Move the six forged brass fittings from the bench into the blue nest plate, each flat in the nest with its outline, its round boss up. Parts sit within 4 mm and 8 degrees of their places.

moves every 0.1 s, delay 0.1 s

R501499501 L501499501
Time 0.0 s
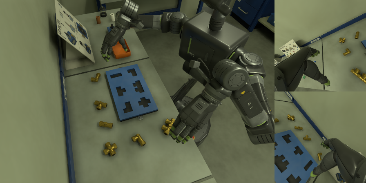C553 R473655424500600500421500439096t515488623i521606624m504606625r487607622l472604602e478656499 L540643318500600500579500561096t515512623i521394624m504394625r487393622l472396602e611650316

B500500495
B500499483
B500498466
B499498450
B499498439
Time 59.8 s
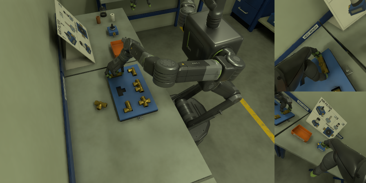C553 R507656541500600500404500472096t515488623i521606624m504606625r487607622l472604602e588647580 L466703433500600500596500530063t515493625i524415625m506415625r490457556l478459551e528637372

Lt500494500i500503500m500503500
Lt500501500i500499500m500499500
L500498499t500501500i500499500m500499500
L500497499t500501500i500498500m500498500
L500493499t500502500i500498500m500498500
L500489498t500505500i500493500m500493500r500501502l500501501
L499479495500501500500t500508500i500492500m500492500l501503503
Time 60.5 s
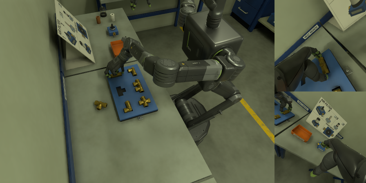C553 R507656541500600500404500472096t515488623i521606624m504606625r487607622l472604602e588647580 L466701433500600500596500530069t515496625i524412625m506412625r490457556l478459551e528636372

L498472490500502500500t500505500r500501505l500501504
L494475478500506500500t500501500m500497500l500501503
L490485465500510500500r500501507l500500506
L484492452500515500500e516500462
L481497446501519500500r500501504e518505460
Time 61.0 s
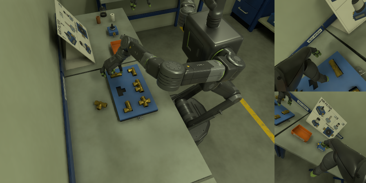C553 R507656542500600500404500472096t515488623i521606624m504606625r487607622l472604602e588647580 L463691422500600499598500519082t515502625i524405625m506405625r490459563l478461557e531632364

L480499442501521500500
L481502441500521500500
L481500442500521500500
L483503448500519500500
L486508457500515501500
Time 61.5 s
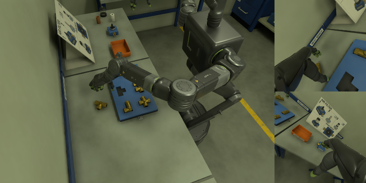C553 R507656541500600500404500472096t515488623i521606624m504606625r487607622l472604602e589646580 L453691394501600500599499484081t515502625i524405625m506405625r490460566l478461559e540638345

L490514469500511501500
L495516482500507500500
L498513492
L500507497
hold
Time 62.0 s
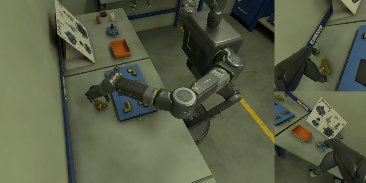C553 R507656541500600500404500472096t515488623i521606624m504606625r487607622l472604602e589646580 L449698382501600500595499470081t515502625i524405625m506405625r490460566l478461559e542646341

hold
hold
L500502500
L500506500500500501500e499499500
L500511500
L501513499
